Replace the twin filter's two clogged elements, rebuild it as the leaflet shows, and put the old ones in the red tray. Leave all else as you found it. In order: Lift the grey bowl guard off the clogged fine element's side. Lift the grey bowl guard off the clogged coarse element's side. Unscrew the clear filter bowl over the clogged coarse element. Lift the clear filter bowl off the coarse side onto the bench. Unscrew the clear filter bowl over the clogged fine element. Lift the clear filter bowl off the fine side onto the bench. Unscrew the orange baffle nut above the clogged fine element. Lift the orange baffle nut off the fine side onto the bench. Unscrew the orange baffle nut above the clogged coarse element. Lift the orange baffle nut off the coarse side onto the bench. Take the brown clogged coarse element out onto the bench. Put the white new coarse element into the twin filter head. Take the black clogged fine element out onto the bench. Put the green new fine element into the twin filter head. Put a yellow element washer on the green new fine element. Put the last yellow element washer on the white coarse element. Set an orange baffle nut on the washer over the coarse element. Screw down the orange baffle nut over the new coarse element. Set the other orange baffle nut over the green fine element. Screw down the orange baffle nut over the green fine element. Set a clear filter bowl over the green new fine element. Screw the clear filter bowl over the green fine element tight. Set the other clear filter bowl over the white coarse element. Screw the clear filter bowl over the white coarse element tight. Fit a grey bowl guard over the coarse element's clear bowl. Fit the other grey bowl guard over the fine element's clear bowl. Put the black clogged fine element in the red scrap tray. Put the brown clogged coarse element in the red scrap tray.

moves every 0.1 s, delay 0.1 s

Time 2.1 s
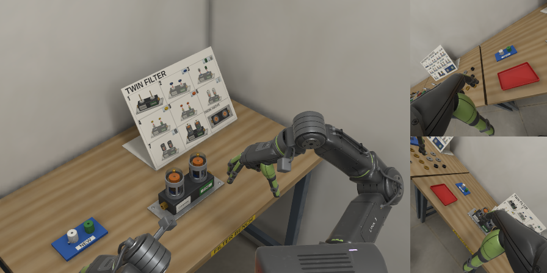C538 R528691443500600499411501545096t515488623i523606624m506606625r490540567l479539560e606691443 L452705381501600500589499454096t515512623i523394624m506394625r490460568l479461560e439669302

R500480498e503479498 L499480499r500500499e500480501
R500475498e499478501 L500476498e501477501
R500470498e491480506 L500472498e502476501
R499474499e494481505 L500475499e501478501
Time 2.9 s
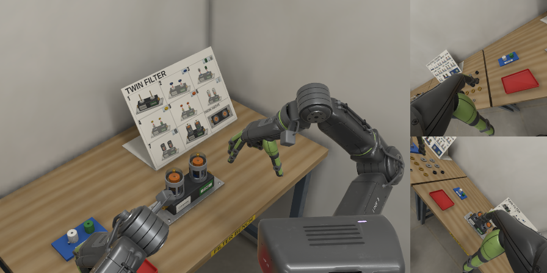C538 R528671443501600499411501545096t515488623i523606624m506606625r490540566l479539560e604674444 L451685381501600500589499454096t515512623i523394624m506394625r490460566l479461560e439651302

R500477498e502478499 L500478499e500479501
R500476498e500478500 L500477499e500478501
R500476499e501477499 L500477499e500478501
R499476499e501477499 L500477499e501478501
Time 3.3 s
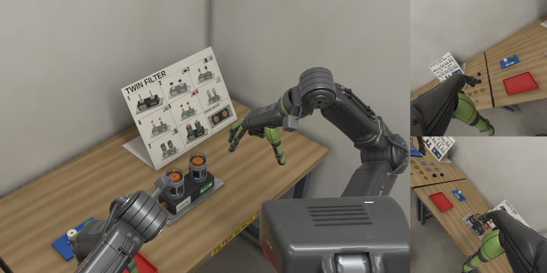C538 R528663443501600499411501545096t515488623i523606624m506606625r490540566l479539560e604664444 L451677381501600500589499454096t515512623i523394624m506394625r490460566l479461560e439641302

R500479498e501479499 L500479498e500480501
R500480498e503479498 L501480498e500479501
R500481498e508476494 L501482498e499480501
R500486498e510479492 L500487498e499484501
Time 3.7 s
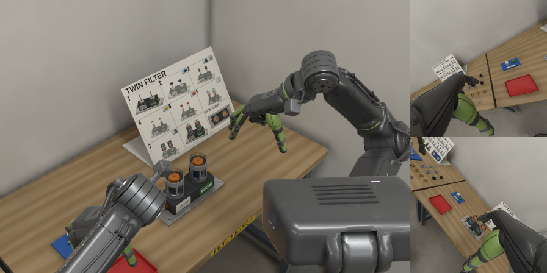C538 R528653443501600499411501545096t515488623i523606624m506606625r490540566l479539560e605655444 L451667381501600500589499454096t515512623i523394624m506394625r490460566l479461560e439632302

L500494498
hold
hold
hold
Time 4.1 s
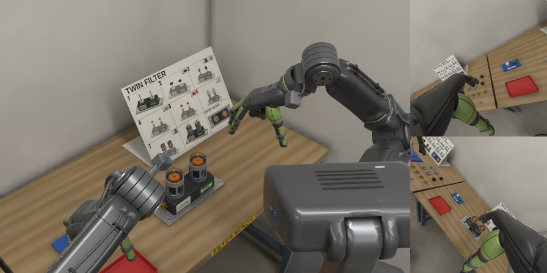C538 R528652443501600499411501545096t515488623i523606624m506606625r490540566l479539560e606653442 L451667381501600500589499454096t515512623i523394624m506394625r490460566l479461560e439631302

hold
hold
B502496498
B506488493
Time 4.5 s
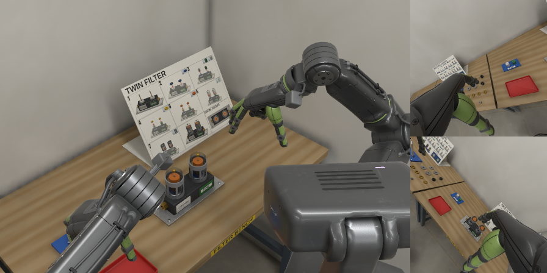C538 R528652443501600499411501545096t515488623i523606624m506606625r490540566l479539560e606653443 L451666381501600500589499454096t515512623i523394624m506394625r490460566l479461560e439631303

B511479488
B515471483
B518463478
B521455474
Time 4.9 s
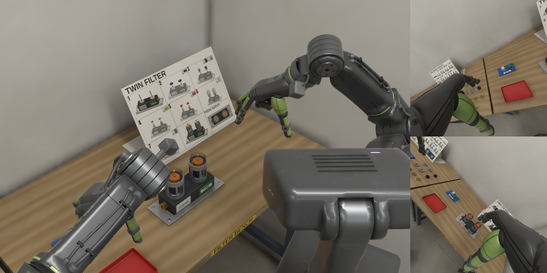C538 R534652456501600500413501550096t515488623i523606624m506606625r490540566l479539560e613652453 L454666399501600500586499450096t515512623i523394624m506394625r490460566l479461560e438631321

B524451472
B526447469
B527444467
B527443467
